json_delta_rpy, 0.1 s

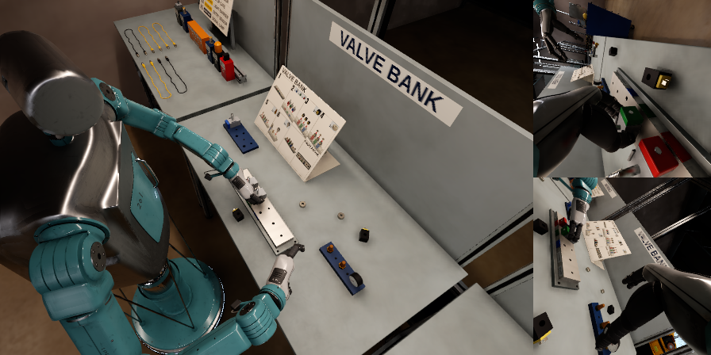R 478 -260 173, 50 18 -84, 45 78 44, 96, tips 15 -12 123, 21 106 124, 4 106 125. L 455 86 56, 55 14 -83, -24 97 0, 27, tips 13 -26 124, 22 -68 125, 6 -68 125. Base. Camera 328 -525 977, 16 59 -79, 97 -26 0

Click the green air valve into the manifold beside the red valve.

{"left": {"position": {"x": 0.0, "y": 0.1, "z": -2.0}, "grip": 0.13}}
